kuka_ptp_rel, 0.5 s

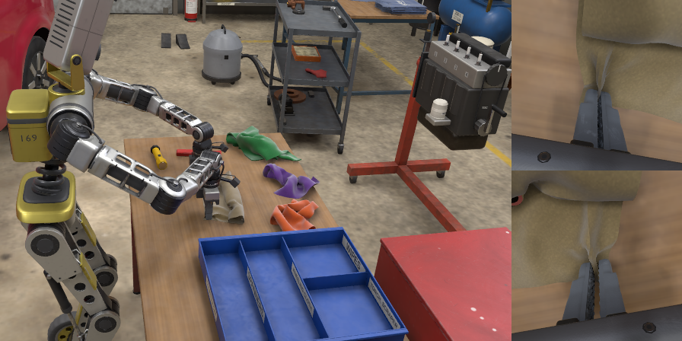R joints 60 19 -78 80 62 -86 59, 464 -65 13, 0 0 -100, 0 -100 0, 7. L joints 61 30 -78 85 65 -84 53, 472 141 13, 0 1 -100, 0 -100 -1, 2. Torso joints 434. Base. Camera 149 -1706 1130, 24 84 -49, 97 -23 7

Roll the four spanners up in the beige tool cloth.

R: PTP_REL {A1 1.08, A2 0.42, A3 0.83, A4 1.01, A5 0.83, A6 -1.54, A7 0.10}
R: GRIP(7.3)
L: PTP_REL {A1 0.76, A2 0.97, A3 1.14, A4 1.60, A5 1.39, A6 -1.21, A7 0.04}
L: GRIP(0.0)
